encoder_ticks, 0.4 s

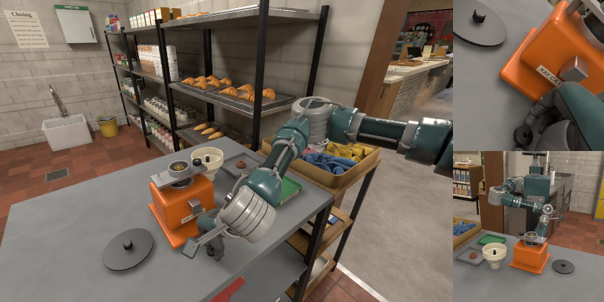R joints 89 10 -103 105 51 -92 114, 495 96 17, 0 0 -100, 97 -26 0, 19, tips 15 22 125, 15 70 126, 6 43 74, -10 40 66, -21 39 60. Torso joints 647. Base. Camera 262 326 467, 55 -69 -48, -79 -62 -1
3058,2158,873,3239,2627,1002,3346,19,15,22,125,15,70,126,6,43,74,-10,40,66,-21,39,60,647,0,0,2048

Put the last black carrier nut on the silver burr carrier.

3058,2157,873,3239,2627,1002,3345,9,15,30,124,15,63,125,6,43,74,-10,41,65,-21,39,59,647,0,0,2048
